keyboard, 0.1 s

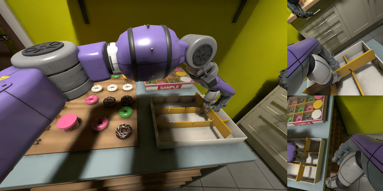R 420 138 219, -65 61 -46, -2 59 81, 39, tips 15 20 124, 21 74 125, 4 74 125, -12 75 122. L 233 256 225, 5 100 -4, -100 5 -7, 0, tips 14 -41 124, 23 -53 125, 6 -54 125, -10 -43 55. Base. Camera 320, 0 65 76, 100 0 0

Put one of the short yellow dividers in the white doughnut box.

L> f1 i1
